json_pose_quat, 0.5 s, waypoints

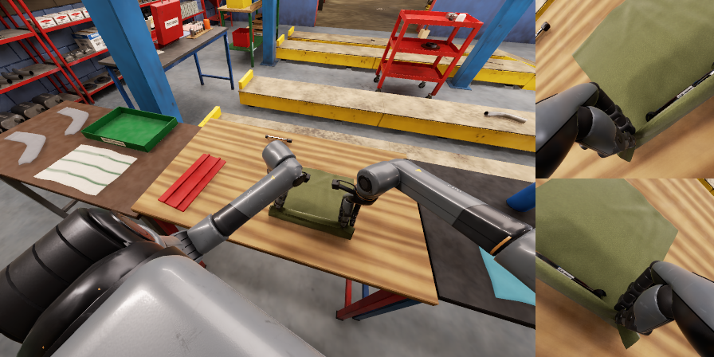R 518 -10 59, -49 -10 -87, 85 18 -50, 0, tips 16 39 124, 24 51 125, 6 49 125, -13 48 120. L 468 206 60, -49 -11 -87, -85 -19 50, 0, tips 16 -36 124, 24 -50 125, 6 -47 124, -14 -43 56. Base. Camera 116 40 651, 55 34 -76, 52 -85 0
{"right": {"position": [0.518, -0.010, 0.059], "rotation": [0.164, -0.606, -0.752, 0.201], "gripper": 0.000, "thumb": [0.016, 0.039, 0.124], "index": [0.024, 0.051, 0.125], "middle": [0.006, 0.049, 0.125], "ring": [-0.013, 0.048, 0.120]}, "left": {"position": [0.468, 0.206, 0.060], "rotation": [0.201, 0.753, -0.605, -0.162], "gripper": 0.000, "thumb": [0.016, -0.036, 0.124], "index": [0.024, -0.050, 0.125], "middle": [0.006, -0.047, 0.124], "ring": [-0.014, -0.043, 0.056]}, "base": [0.000, 0.000, 0.000]}

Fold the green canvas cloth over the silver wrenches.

{"right": {"position": [0.532, -0.006, 0.052], "rotation": [0.191, -0.598, -0.742, 0.236], "thumb": [0.019, 0.063, 0.114], "index": [0.023, 0.036, 0.119], "middle": [0.006, 0.041, 0.121], "ring": [-0.012, 0.049, 0.120]}, "left": {"position": [0.482, 0.210, 0.052], "rotation": [0.240, 0.741, -0.598, -0.189], "thumb": [0.020, -0.064, 0.113], "index": [0.023, -0.035, 0.119], "middle": [0.006, -0.037, 0.118], "ring": [-0.013, -0.042, 0.056]}}
